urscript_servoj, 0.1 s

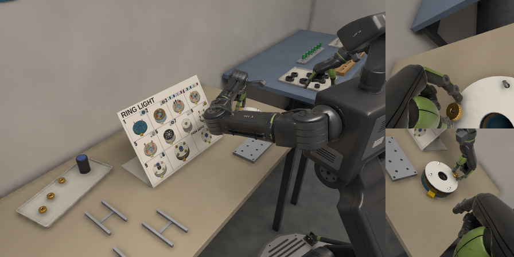R joints 89 85 -66 137 102 -68 10, 329 -231 1040, 0 2 -100, 71 71 1, 72, tips 15 -12 123, 15 105 124, 7 44 75, -10 40 67, -21 39 59. L joints 74 22 -73 83 62 -62 19, 574 1 905, 0 0 -100, -75 66 0, 4, tips -1 -33 125, 31 -61 125, 7 -44 72, -10 -41 64, -22 -40 57. Torso joints 386. Base. Camera -370 855 1614, 71 -44 -55, -54 -84 -2
servoj([1.5515, 1.4873, -1.1511, 2.3953, 1.7745, -1.1909, 0.1731]) # right
rq_move(65) # right
set_thumb([0.015, -0.012, 0.123]) # right
set_index([0.015, 0.105, 0.124]) # right
set_middle([0.007, 0.044, 0.075]) # right
set_ring([-0.010, 0.040, 0.067]) # right
set_little([-0.021, 0.039, 0.059]) # right
servoj([1.2883, 0.3784, -1.2820, 1.4460, 1.0877, -1.0884, 0.3256]) # left
rq_move(243) # left
set_thumb([-0.001, -0.033, 0.125]) # left
set_index([0.031, -0.061, 0.125]) # left
set_middle([0.007, -0.044, 0.072]) # left
set_ring([-0.010, -0.041, 0.064]) # left
set_little([-0.022, -0.040, 0.057]) # left
set_torso([0.386])
set_base([0.000, 0.000, 0.0000])

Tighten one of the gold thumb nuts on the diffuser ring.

servoj([1.5519, 1.4880, -1.1507, 2.3963, 1.7749, -1.1909, 0.1733]) # right
set_thumb([0.016, -0.012, 0.123]) # right
set_index([0.015, 0.106, 0.124]) # right
servoj([1.2880, 0.3789, -1.2819, 1.4474, 1.0877, -1.0885, 0.3259]) # left
rq_move(214) # left
set_thumb([0.012, -0.025, 0.125]) # left
set_index([0.019, -0.069, 0.125]) # left
set_middle([0.007, -0.044, 0.071]) # left
set_base([0.000, 0.000, 0.0003])
